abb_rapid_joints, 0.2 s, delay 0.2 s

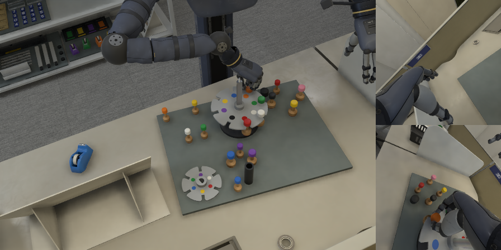R joints 77 36 -99 124 55 -51 29, 386 0 119, -1 -3 -100, 38 92 -3, 10, tips 15 29 124, 15 63 126, 7 45 63, -10 42 56, -22 42 51. L joints 62 47 -39 109 51 -97 41, 570 250 303, 0 0 -100, -100 0 0, 96, tips 15 12 123, 21 -106 124, 4 -106 125, -13 -107 122, -28 -104 102. Torso joints 680. Camera 1249 -313 1045, -63 6 -77, 21 97 -10
T_ROB_R: MoveAbsJ [76.9,35.9,-98.6,123.6,55.4,-50.7,29.1], vmax, fine, tool0;
T_ROB_R: g_MoveTo 10.0;
T_ROB_R: Set_thumb [15.1,28.8,124.3];
T_ROB_R: Set_index [15.3,62.9,125.6];
T_ROB_R: Set_middle [6.7,44.6,63.0];
T_ROB_R: Set_ring [-10.4,42.0,56.2];
T_ROB_R: Set_little [-22.0,42.1,50.8];
T_ROB_L: MoveAbsJ [61.7,46.5,-39.3,109.2,51.3,-96.7,41.0], vmax, fine, tool0;
T_ROB_L: g_MoveTo 96.0;
T_ROB_L: Set_thumb [15.0,12.0,123.1];
T_ROB_L: Set_index [21.1,-105.7,124.2];
T_ROB_L: Set_middle [4.0,-106.2,125.3];
T_ROB_L: Set_ring [-12.5,-106.9,121.5];
T_ROB_L: Set_little [-28.1,-104.4,102.2];
Set_torso [680.1];

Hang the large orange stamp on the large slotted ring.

T_ROB_R: MoveAbsJ [76.6,36.0,-98.8,123.3,55.4,-50.4,28.7], vmax, fine, tool0;
T_ROB_R: g_MoveTo 9.9;
T_ROB_R: Set_thumb [15.0,27.6,124.3];
T_ROB_R: Set_index [15.3,63.4,125.6];
T_ROB_R: Set_middle [6.7,44.1,63.7];
T_ROB_R: Set_ring [-10.2,41.8,56.5];
T_ROB_R: Set_little [-21.5,41.7,51.0];
